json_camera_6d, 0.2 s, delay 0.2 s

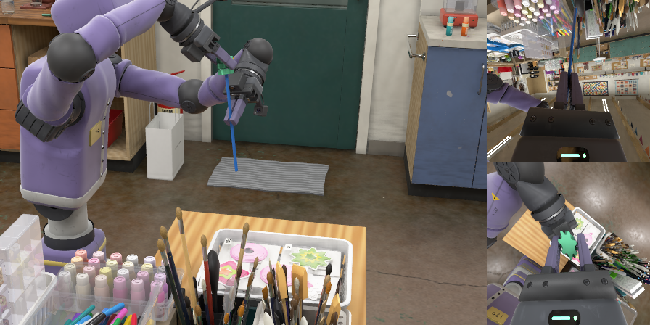R -36 -200 1398, 68 56 48, 52 9 -85, 25. L -24 -90 1418, -31 82 -47, 84 1 -54, 4. Camera 871, 2 -92 -39
{"right": {"position": [-0.036, -0.200, 1.398], "rotation": [0.517, -0.825, 0.228, 0.521, 0.092, -0.849], "gripper": 0.025}, "left": {"position": [-0.024, -0.090, 1.418], "rotation": [0.446, 0.566, 0.693, 0.839, 0.006, -0.544], "gripper": 0.004}}

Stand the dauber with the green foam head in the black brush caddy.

{"right": {"position": [-0.036, -0.200, 1.398], "rotation": [0.517, -0.825, 0.229, 0.521, 0.091, -0.849], "gripper": 0.023}, "left": {"position": [-0.024, -0.091, 1.418], "rotation": [0.444, 0.565, 0.696, 0.840, 0.009, -0.543], "gripper": 0.031}}
